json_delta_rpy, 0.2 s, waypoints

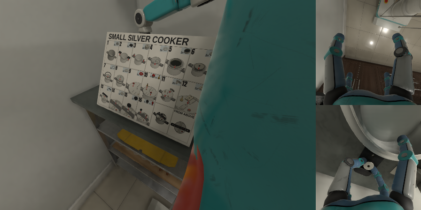R 496 -599 95, 0 -1 -100, 27 96 -1, 17, tips 0 -15 123, 81 0 119, 0 16 122, -80 0 119. L 299 297 167, 0 0 -100, -50 -87 0, 126, tips 0 73 123, 73 0 123, 0 -73 123, -73 0 123. Base. Head -60 38. Camera 119 -75 293, 39 -68 -62, -87 -50 0

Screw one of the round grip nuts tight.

{"right": {"position": {"x": 0.3, "y": 0.3, "z": -0.1}, "rotation": {"roll": 0.0, "pitch": -0.1, "yaw": 0.1}, "grip": 0.03, "thumb": {"thumb_x": 0.0, "thumb_y": -1.1, "thumb_z": 0.0}, "index": {"index_x": 3.6, "index_y": 0.0, "index_z": -1.8}, "middle": {"middle_x": 0.0, "middle_y": 1.0, "middle_z": 0.0}, "ring": {"ring_x": -3.6, "ring_y": 0.0, "ring_z": -1.8}}, "left": {"position": {"x": 0.3, "y": 0.0, "z": 0.0}}, "head": {"pan": 0.2, "tilt": 0.0}}
